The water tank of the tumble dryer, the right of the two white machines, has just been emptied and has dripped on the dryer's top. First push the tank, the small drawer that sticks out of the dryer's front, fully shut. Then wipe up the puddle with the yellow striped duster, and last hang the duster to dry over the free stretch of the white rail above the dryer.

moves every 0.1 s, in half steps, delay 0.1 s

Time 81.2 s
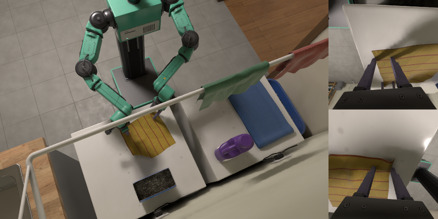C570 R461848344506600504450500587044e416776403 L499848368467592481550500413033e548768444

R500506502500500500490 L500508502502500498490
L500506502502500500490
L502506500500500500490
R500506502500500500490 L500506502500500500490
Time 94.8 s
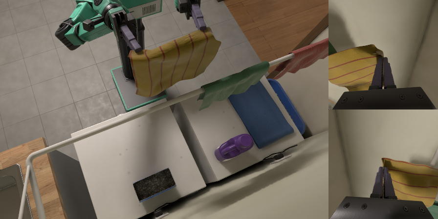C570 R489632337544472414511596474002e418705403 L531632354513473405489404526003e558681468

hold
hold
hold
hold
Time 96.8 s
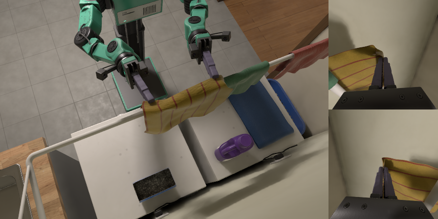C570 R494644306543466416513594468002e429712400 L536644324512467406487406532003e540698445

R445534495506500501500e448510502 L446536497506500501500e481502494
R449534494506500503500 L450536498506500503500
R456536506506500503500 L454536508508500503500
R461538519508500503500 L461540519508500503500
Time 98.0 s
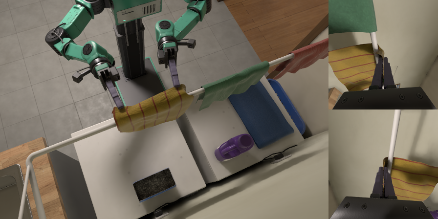C570 R475673312544485411506599486002e401721406 L517673330514486402494401513003e549702447

R501546508508500505500 L501546508508500503500
R503540508508500503500 L501540508508500503500
R502524506 L502524506
hold
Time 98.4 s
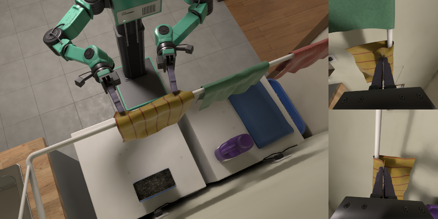C570 R475683313544492411503600493002e399723408 L516683331514493401497400507003e551704448

hold
hold
R500498504
L500498506
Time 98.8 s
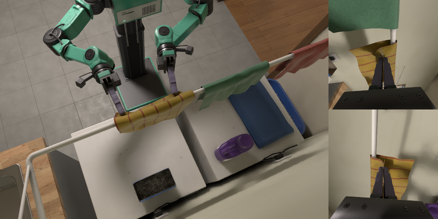C570 R475683313544492411503600493002e399723408 L517683330514493401497400507003e551704448

hold
hold
hold
R502516502502500502500 L502516502
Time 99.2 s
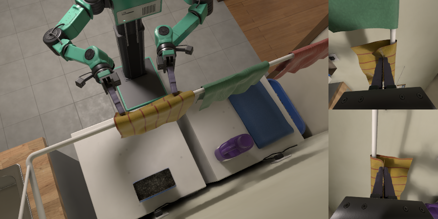C570 R475683313544492411503600493002e399723408 L516683330514493401497400507003e551704448

R502534502 L502534502502500502500
R502540502 L504540502
R502534502502500500500 L502536502502500500512
R502520504 L502522504
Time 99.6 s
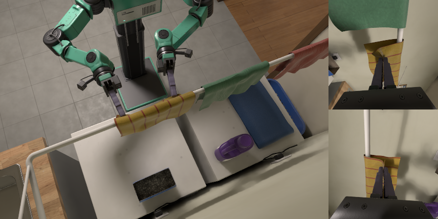C570 R475690312544494411503600494002e397726409 L517690330514494401498400505003e552708447

hold
L502498506
L500498506500500502512
L500500504
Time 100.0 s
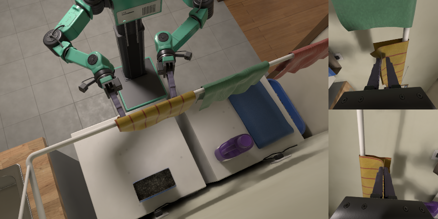C570 R475692312544494411503600495002e397727409 L517692330514495401498400505026e553708447

L500502502500500500513
L502506502
L502510504498500500512
R502498504 L502512506
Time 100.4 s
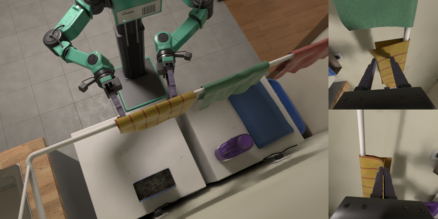C570 R475692312544494411503600495002e397727409 L517693330514495401498400505051e553709447

L502510506500500500512
L502510506
L500510504
L500506504
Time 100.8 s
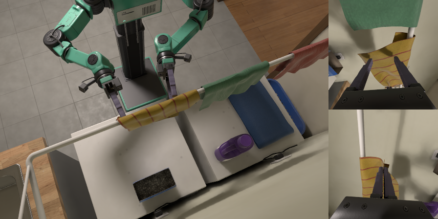C570 R475692312544494411503600495002e397727409 L517696330514495401498400505064e553711447

hold
hold
hold
hold
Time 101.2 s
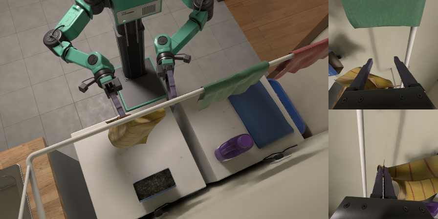C570 R475692312544494411503600495002e397727409 L517697330514495401498400505064e553711447

hold
R502496506 L504496506
hold
hold
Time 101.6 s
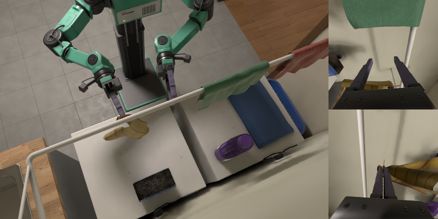C570 R475692312544494411503600495002e397727409 L517697330514495401498400505064e553711447

L500498504
Le498494500
hold
hold
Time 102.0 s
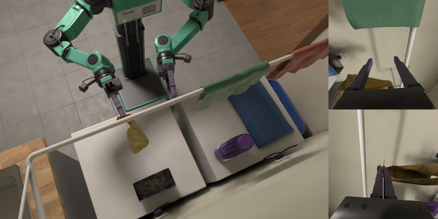C570 R476692312544494411503600495002e397727409 L517697330514495401498400505064e553710447

hold
hold
hold
hold
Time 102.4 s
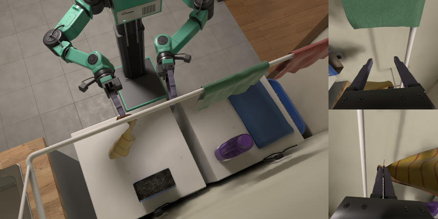C570 R476692312544494411503600495002e397727409 L517697330514495401498400505064e553710447

hold
hold
hold
hold
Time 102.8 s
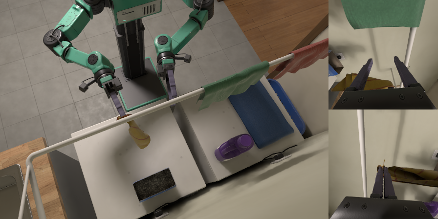C570 R476692312544494411503600495002e397727409 L517697330514495401498400505064e553710447

hold
hold
hold
hold
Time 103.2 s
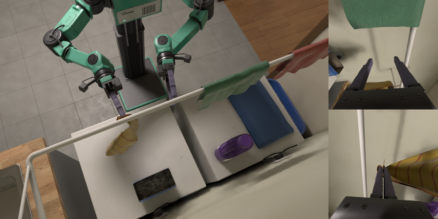C570 R476692312544494411503600495002e397727409 L517697330514495401498400505064e553710447

hold
hold
hold
hold
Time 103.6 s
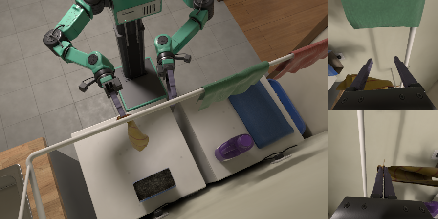C570 R476692312544494411503600495002e397727409 L517697330514495401498400505064e553710447

hold
hold
hold
hold
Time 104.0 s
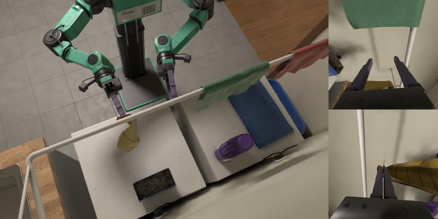C570 R476692312544494411503600495002e397727409 L517697330514495401498400505064e553710447

hold
hold
hold
hold
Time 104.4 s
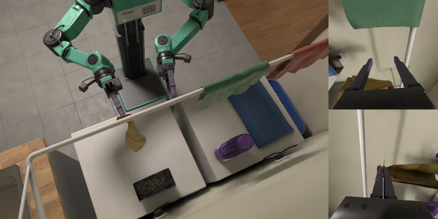C570 R476692312544494411503600495002e397727409 L517697330514495401498400505064e553710447

hold
hold
hold
hold
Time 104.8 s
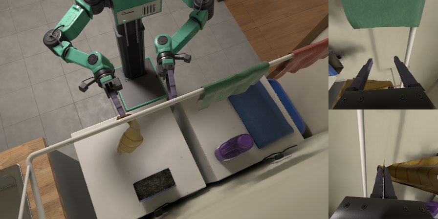C570 R476692312544494411503600495002e397727409 L517697330514495401498400505064e553710447

hold
hold
hold
hold
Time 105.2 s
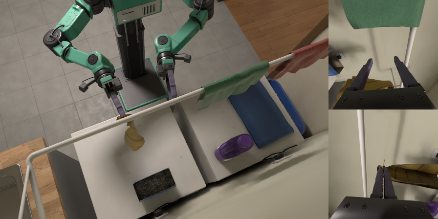C570 R476692312544494411503600495002e397727409 L517697330514495401498400505064e553710447

hold
hold
hold
hold
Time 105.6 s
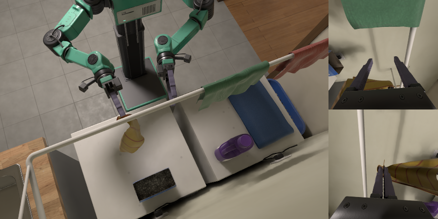C570 R476692312544494411503600495002e397727409 L517697330514495401498400505064e553710447

hold
hold
hold
hold
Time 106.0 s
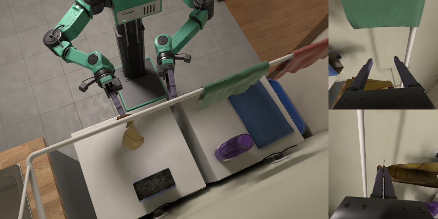C570 R476692312544494411503600495002e397727409 L517697330514495401498400505064e553710447

hold
hold
hold
hold
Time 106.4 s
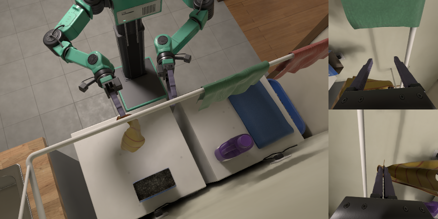C570 R476692312544494411503600495002e397727409 L517697330514495401498400505064e553710447

hold
hold
hold
hold
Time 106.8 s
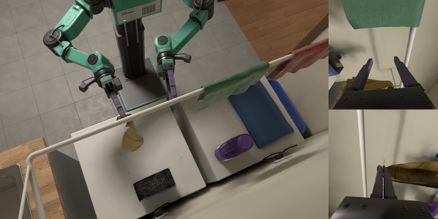C570 R476692312544494411503600495002e397727409 L517697330514495401498400505064e553710447

hold
hold
hold
hold
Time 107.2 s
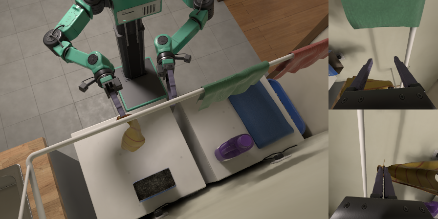C570 R476692312544494411503600495002e397727409 L517697330514495401498400505064e553710447

hold
hold
hold
hold
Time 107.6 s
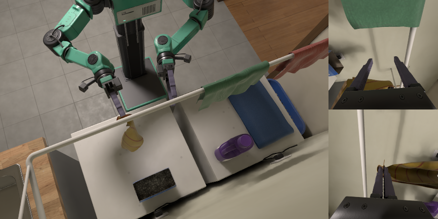C570 R476692312544494411503600495002e397727409 L517697330514495401498400505064e553710447

hold
hold
hold
hold
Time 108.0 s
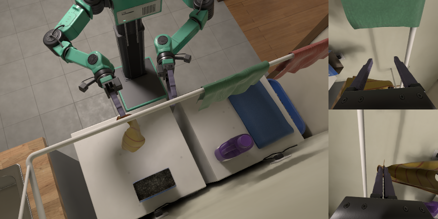C570 R476692312544494411503600495002e397727409 L517697330514495401498400505064e553710447

hold
hold
hold
hold
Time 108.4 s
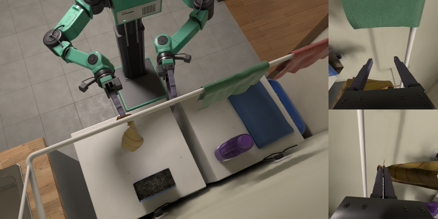C570 R476692312544494411503600495002e397727409 L517697330514495401498400505064e553710447

hold
hold
hold
hold
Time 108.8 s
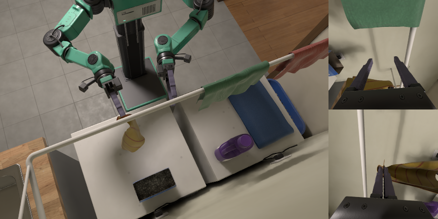C570 R476692312544494411503600495002e397727409 L517697330514495401498400505064e553710447

hold
hold
hold
hold
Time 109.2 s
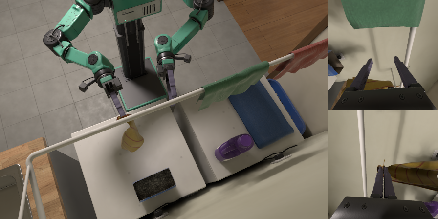C570 R476692312544494411503600495002e397727409 L517697330514495401498400505064e553710447

hold
hold
hold
hold
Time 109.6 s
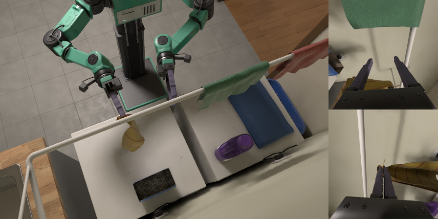C570 R476692312544494411503600495002e397727409 L517697330514495401498400505064e553710447

hold
hold
hold
hold
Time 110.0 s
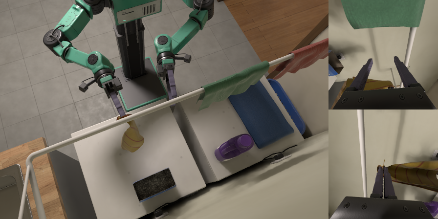C570 R476692312544494411503600495002e397727409 L517697330514495401498400505064e553710447

hold
hold
hold
hold
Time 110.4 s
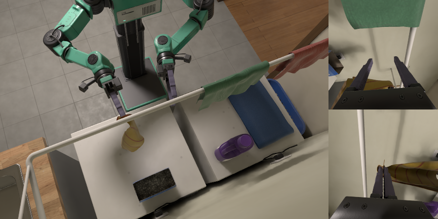C570 R476692312544494411503600495002e397727409 L517697330514495401498400505064e553710447

hold
hold
hold
hold
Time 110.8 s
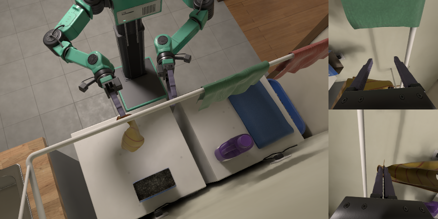C570 R476692312544494411503600495002e397727409 L517697330514495401498400505064e553710447

hold
hold
hold
hold
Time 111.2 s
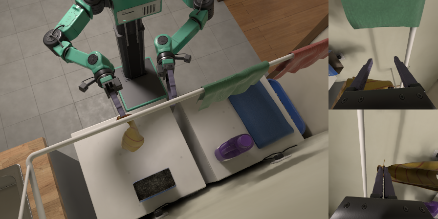C570 R476692312544494411503600495002e397727409 L517697330514495401498400505064e553710447

R497500512508500505500 L500506520499500510500
R494504523519502508500 L499514534498500522500
R495508533527504512500 L496520547499502530500
R493508537531504515500 L496524552497502534497
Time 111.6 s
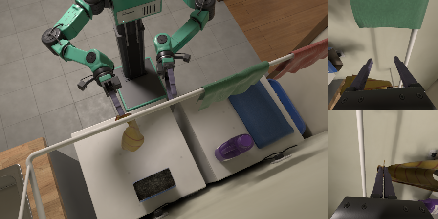C570 R474693315544504410499600504002e396722410 L516699334514496401509401506064e557713449

R493510537533504515500 L496526552497500536500
R493512537533504515500 L496526550497500538500
R491512535533504515500e508484495 L496526548499502536500e519526514
R491512535533504515500e519466492 L494528549499502536500e517526513
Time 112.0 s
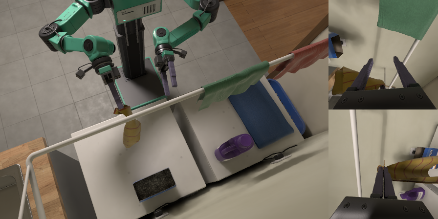C570 R472696322539530413488595528002e397717409 L515705345514498401536407507061e562719452

R495512533534504517500 L494532547499502536500e517528515
R495512533532504517500 L492536545501506536500e517532517
R499516530532504517500 L489542539503510536500
R500518526532504517500 L489546535503512534500
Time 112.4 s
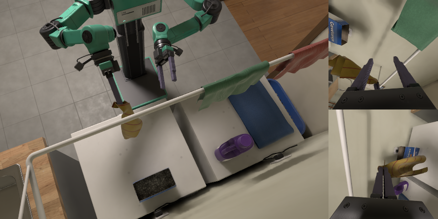C570 R471699328532555422478584550002e402710407 L513713355511501401560420505061e566727456

R502520524530504520500 L486552529505514534500
R502520522530504520500 L484552525505514532500
R500518522530502520500 L484552525505516532500
R500516524530502518500 L482552528505516532500
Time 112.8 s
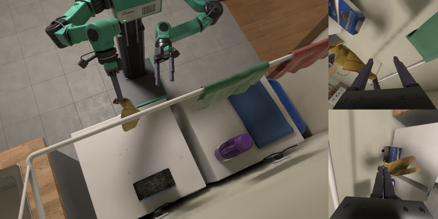C570 R471704333520575437469566568002e412704405 L510724360499506400578438496061e570736462

R500516526530504518500 L482552528505516532500e513536533
R500516526530502520500 L484552527505516532500e513532535
R500516526530502520500e554468503 L482552528505516532500
R500514526528502518500e553464508 L482552528505516532500
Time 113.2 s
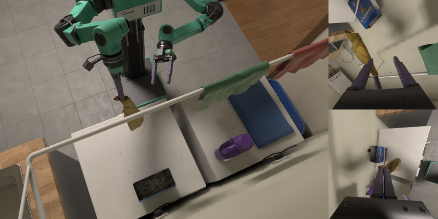C570 R471708338508589456462543582002e423698404 L506736366486508401590459484061e572744470

R498510522523502514500e545470510 L484550527505516532500
R497508516517502511500e537478509 L484548527505518532500
L482548528505518532500
R499500506 L482548526505516532500
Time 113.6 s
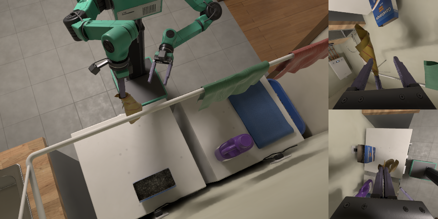C570 R471710341498596471460526588002e429693406 L503747371472506404594482471061e572753479

R498498504500500500500 L484540521504512526500
L487528517503510518500
L495514510
hold
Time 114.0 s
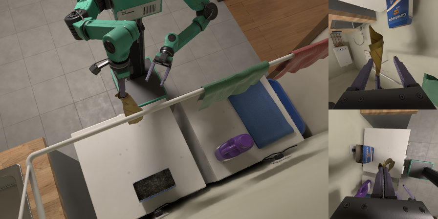C570 R470710341498596471460526588002e430693406 L500755375463504407593500463061e570760485

hold
hold
L498498502500500502500
hold
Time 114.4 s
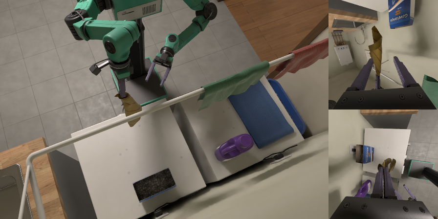C570 R471710341498596471459526588002e430693406 L500756375463503407593500463061e570760485

R496500504
R496500502
L500498502
hold
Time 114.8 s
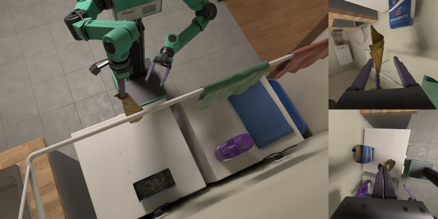C570 R470710341498596471459526588002e429693406 L500756375463503407593500463061e569760485

hold
hold
hold
hold
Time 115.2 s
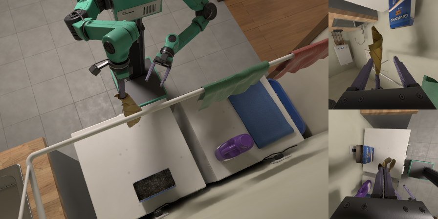C570 R470710341498596471459526588002e429693406 L500756375463503407593500463061e569760485

hold
R498500504
hold
hold
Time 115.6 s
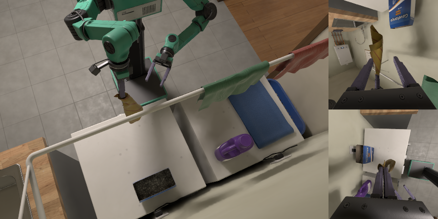C570 R470711341498596471459526588002e429693406 L500756375463503407593500463061e569760485

hold
hold
hold
hold
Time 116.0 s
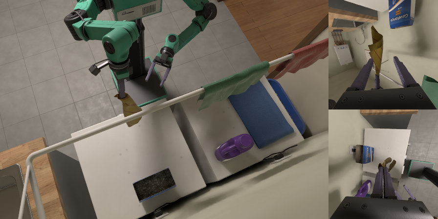C570 R470711341498596471460526588002e429693406 L500756375463503407593500463061e569760485

hold
hold
hold
hold
